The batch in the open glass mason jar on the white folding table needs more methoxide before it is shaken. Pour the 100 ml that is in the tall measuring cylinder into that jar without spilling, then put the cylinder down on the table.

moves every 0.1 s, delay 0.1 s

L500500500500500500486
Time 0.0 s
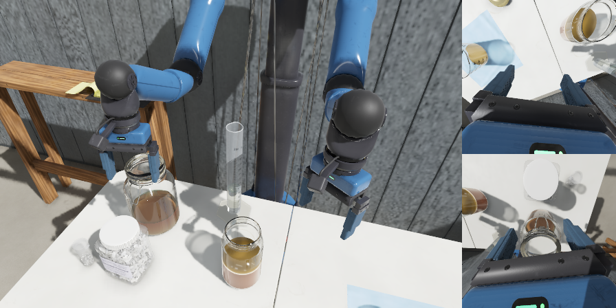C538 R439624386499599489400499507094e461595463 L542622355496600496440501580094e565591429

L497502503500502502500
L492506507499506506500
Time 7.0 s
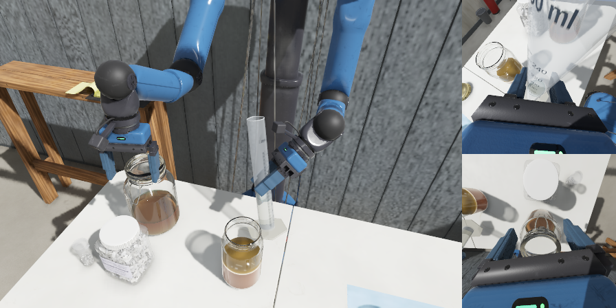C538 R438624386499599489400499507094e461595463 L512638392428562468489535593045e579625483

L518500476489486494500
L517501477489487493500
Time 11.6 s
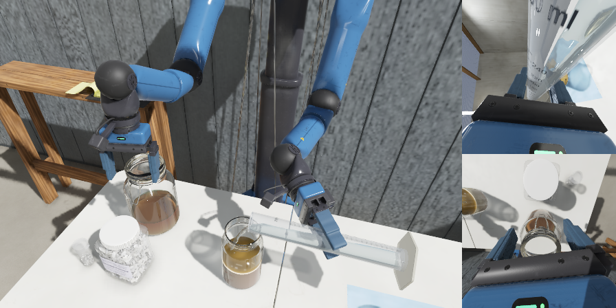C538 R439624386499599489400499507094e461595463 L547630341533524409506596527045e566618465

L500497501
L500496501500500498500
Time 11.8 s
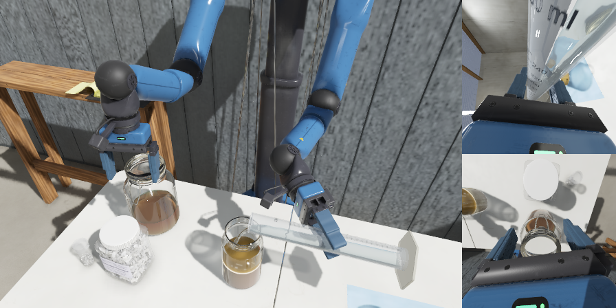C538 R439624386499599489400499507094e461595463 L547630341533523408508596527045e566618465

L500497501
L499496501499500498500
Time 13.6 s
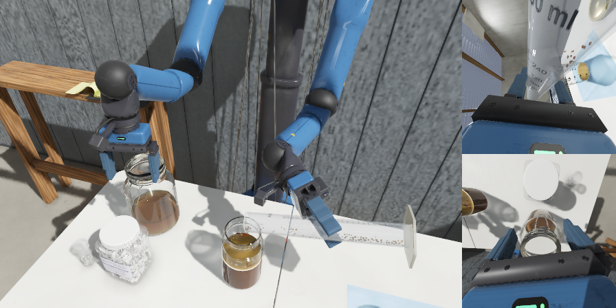C538 R439624386499599489400499507094e461595463 L544620342537508407530593520045e564618465

L493485503497500490500
L493487503497500491500
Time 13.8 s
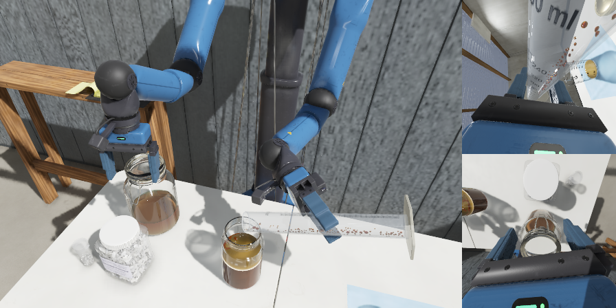C538 R438624386499599489400499507094e461595463 L542616342537504407537591518045e563617465

L493487503497500492500
L495490502497500494500
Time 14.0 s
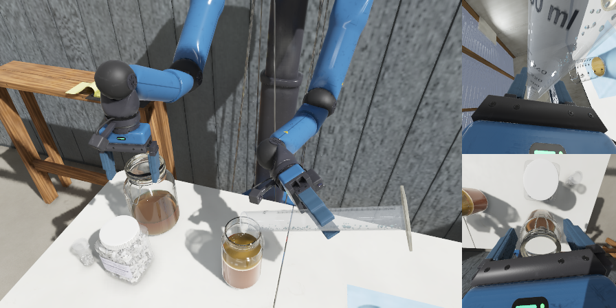C538 R438624386499599489400499507094e461595463 L541614343537499407543589517045e563617465

L496493501498500495500
L498496501
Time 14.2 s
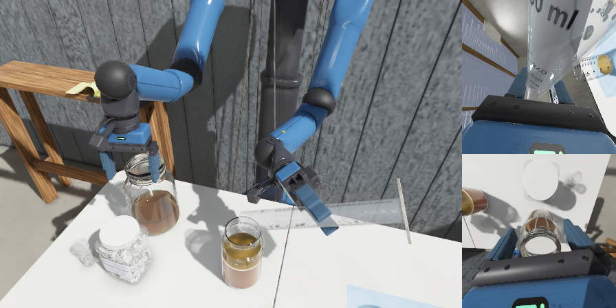C538 R438624386499599489400499507094e461595463 L540612343537496407547587515045e562617465

hold
hold
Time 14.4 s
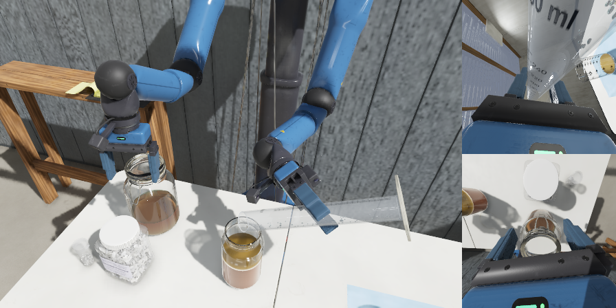C538 R438624386499599489400499507094e461595463 L539611343537495407548586515045e562617464

hold
hold
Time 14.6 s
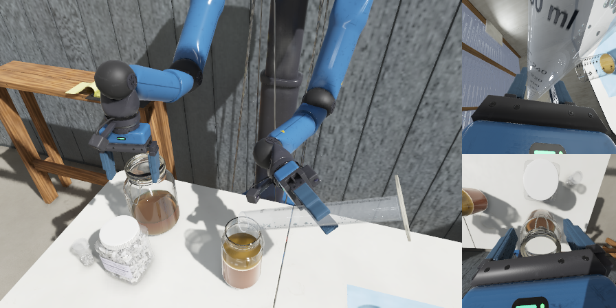C538 R439624386499599489400499507094e461595463 L539611343537495407548586515045e562617465

hold
hold
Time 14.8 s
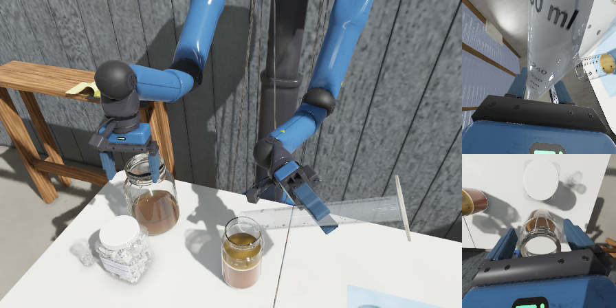C538 R439624386499599489400499507094e461595463 L539611343537495407548586515045e562617465

hold
hold
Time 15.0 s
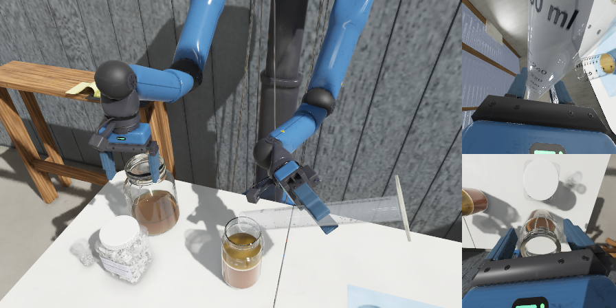C538 R438624386499599489400499507094e461595463 L539611343537495407548586515045e562617465

hold
hold
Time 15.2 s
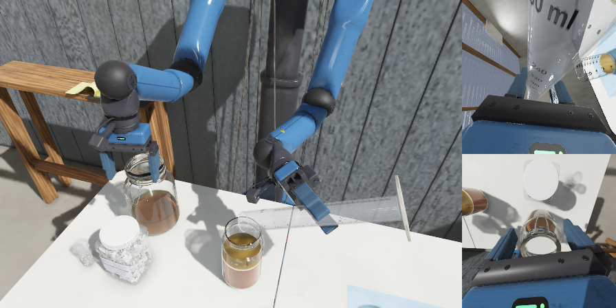C538 R438624386499599489400499507094e461595463 L539611343537495407548586515045e562617465

hold
hold
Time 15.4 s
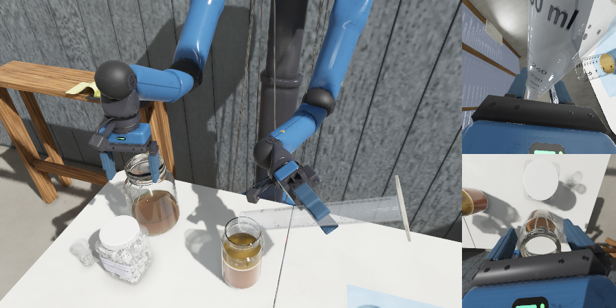C538 R439624386499599489400499507094e461595463 L539611343537495407548586515045e562617465

hold
hold
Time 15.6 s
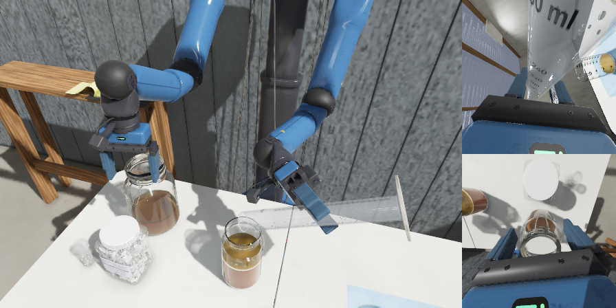C538 R438624386499599489400499507094e461595463 L539611343537495407548586515045e562617465

hold
L501500500500500501500
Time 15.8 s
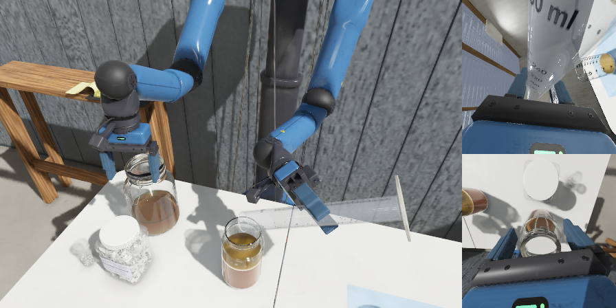C538 R438624386499599489400499507094e461595463 L539611343537495407548586515045e562617465

L505506499502500505500
L509513498503500510500
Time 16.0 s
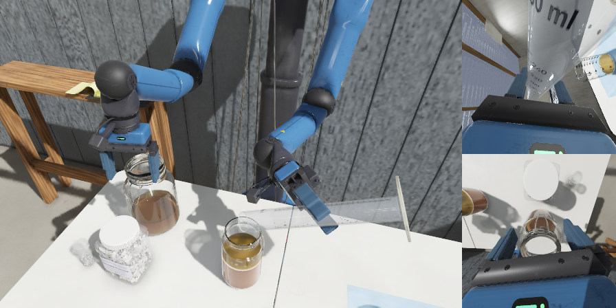C538 R438624386499599489400499507094e461595463 L540612343537496407547587515045e562617465

L512519497504500514500
L512523496505500516500
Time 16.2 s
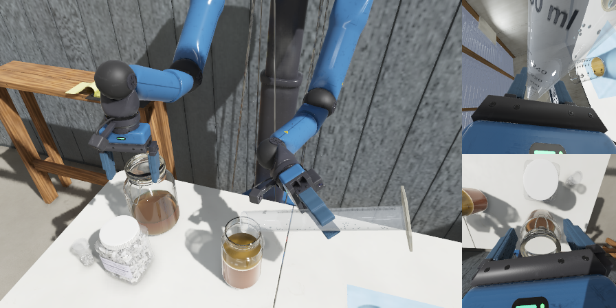C538 R438624386499599489400499507094e461595463 L542616343537502407539591517045e563617465

L511526497506500517500
L509527498506500518500
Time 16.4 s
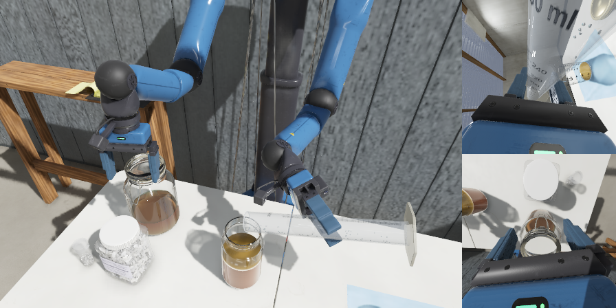C538 R439624386499599489400499507094e461595463 L544621342536511407527594521045e564618465

L506526499505500518500
L504525500506500518500
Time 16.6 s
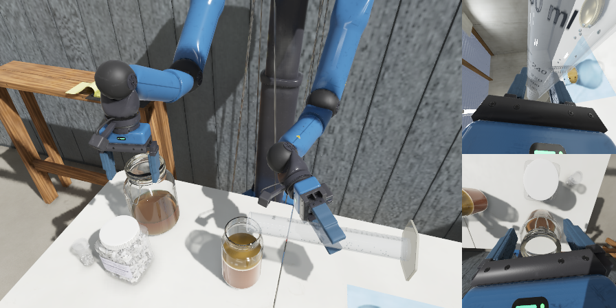C538 R439624386499599489400499507094e461595463 L546627341534519408513596525045e565618465

L502522500506500518500
L499519501506500518500
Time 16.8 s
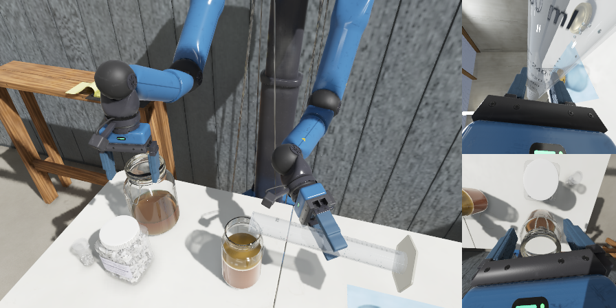C538 R438624386499599489400499507094e461595463 L547633341531528409499596529045e566618465

L498517501506500518500
L497514501505500518500
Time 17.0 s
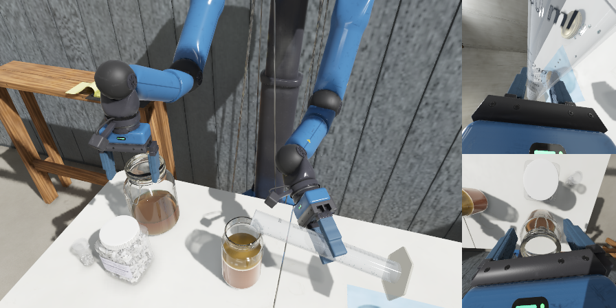C538 R438624386499599489400499507094e461595463 L547637341527536411486593533045e567619465

L496508501505500518500
L497502501506500517500
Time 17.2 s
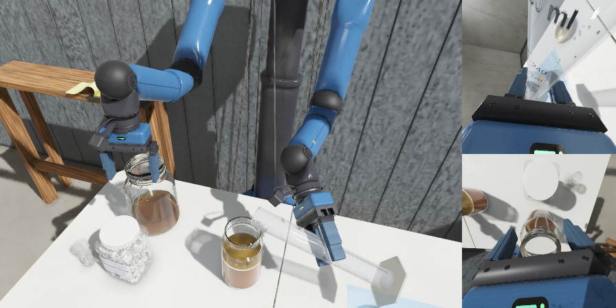C538 R439624386499599489400499507094e461595463 L546640341521543412473589537045e568619465

L497499500506500517500
L497498500505500518500
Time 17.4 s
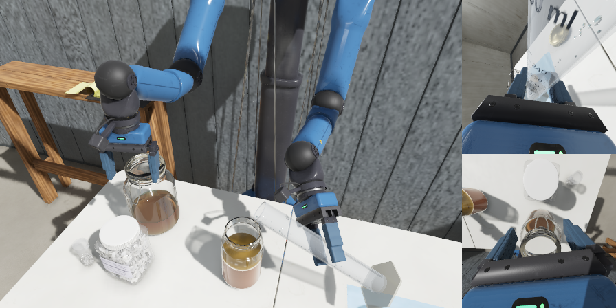C538 R438624386499599489400499507094e461595463 L545640342515549414461583541045e569619465

L498497500505500518500
L497498500506501518500
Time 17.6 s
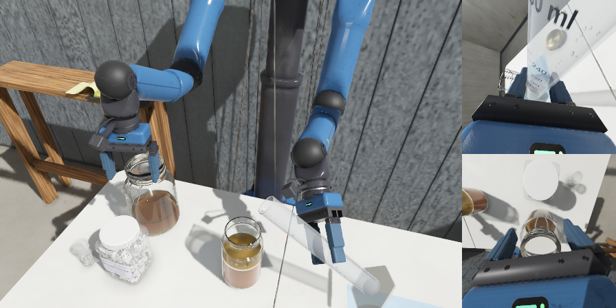C538 R438624386499599489400499507094e461595463 L545640341508554416450575543045e570619464

L497498499506500518500
L497497500505500518500
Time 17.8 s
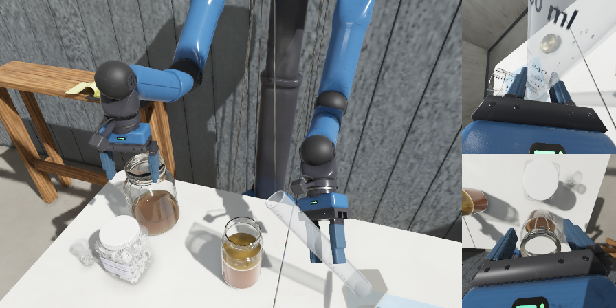C538 R439624386499599489400499507094e461595463 L544640341499558419440565547045e571619463

L497497500505500518500
L497498500506500518500
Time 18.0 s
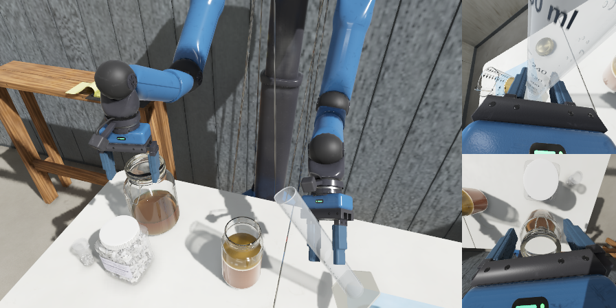C538 R439624386499599489400499507094e461595463 L543639341491560421432554549045e572618463

L497497500506500517500
L498497500505500517500
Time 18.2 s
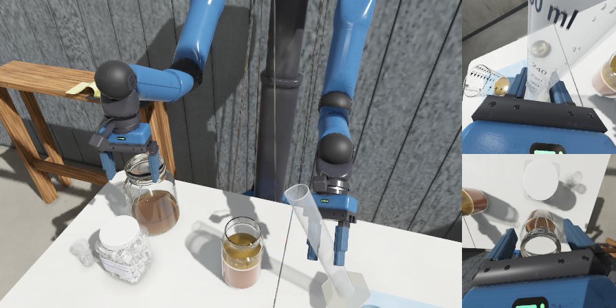C538 R438624386499599489400499507094e461595463 L542639341483562424425542551045e574618462

L498497500505500517500
L498497500505500515500
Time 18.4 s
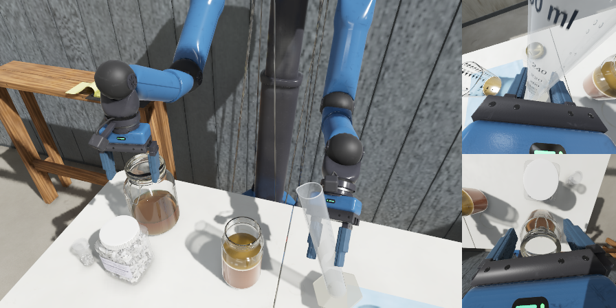C538 R438624386499599489400499507094e461595463 L542638341475562426420530552045e575618461

L498497500504500514500
L498498501504500513500
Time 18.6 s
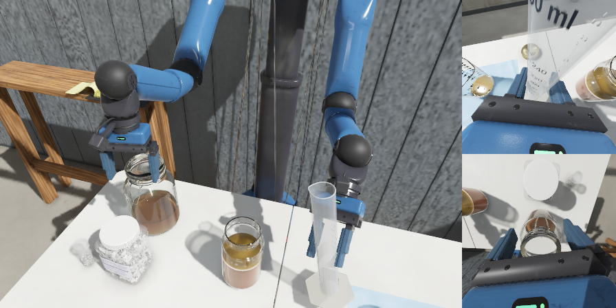C538 R439624386499599489400499507094e461595463 L541638341468561428417519553045e576618460

L498501501503500512500
L498505500503500510500
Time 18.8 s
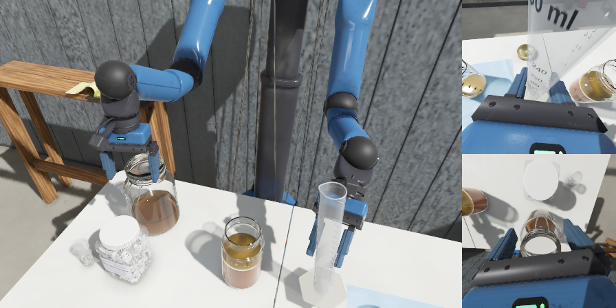C538 R439624386499599489400499507094e461595463 L541637341461560430416509553045e577618459

L499512500502500506500
L500518500501500503500
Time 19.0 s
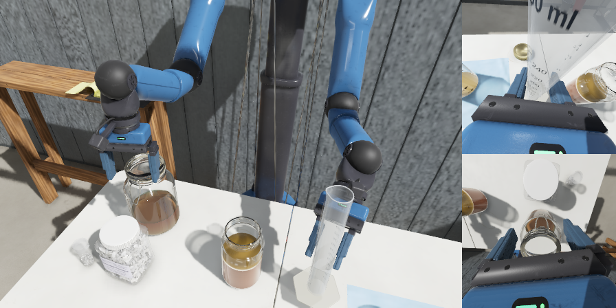C538 R439624386499599489400499507094e461595463 L540639341457558431416502554045e578618459

L500519501
L500516501
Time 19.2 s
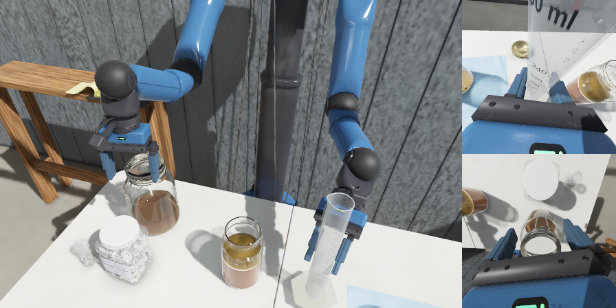C538 R439624386499599489400499507094e461595463 L540644341456558431416500554045e579618460

L500512501
L500508501
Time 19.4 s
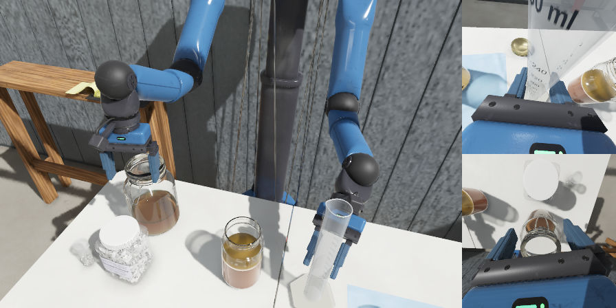C538 R439624386499599489400499507094e461595463 L540647341456558431416500554045e579618460

hold
hold
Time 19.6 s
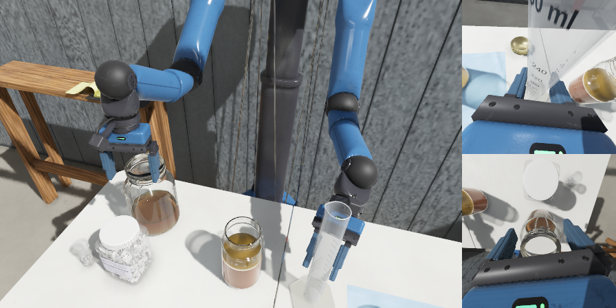C538 R439623386499599489400499507094e461595463 L540648341456558431416500554045e579618460

hold
L500501500500500500535
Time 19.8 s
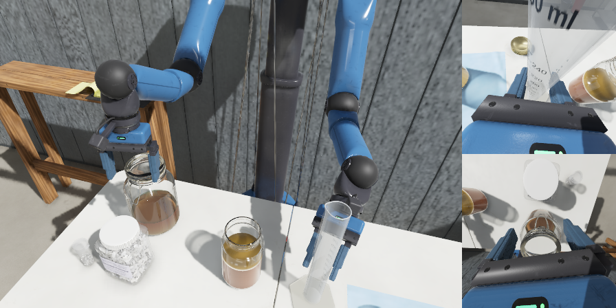C538 R439623386499599489400499507094e461595463 L540648341456558431415500553045e579618460

hold
hold
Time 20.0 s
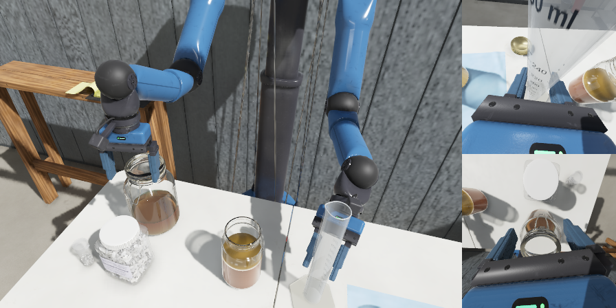C538 R439624386499599489400499507094e461595463 L540648341456558431415500553045e579618460

hold
hold
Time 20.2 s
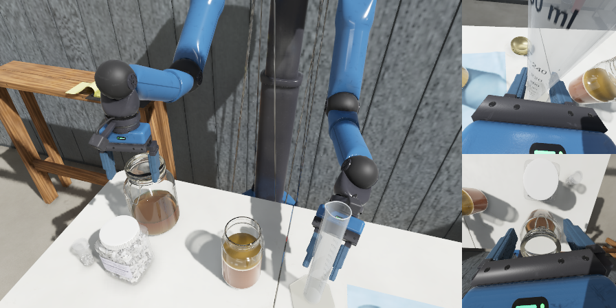C538 R438623386499599489400499507094e461595463 L540648341456558431416500553049e579618460

L500500500
hold
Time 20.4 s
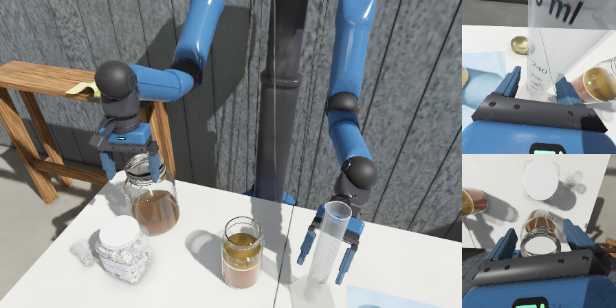C538 R439624386499599489400499507094e461595463 L540649341456558431415500553078e579618460

hold
L501498502
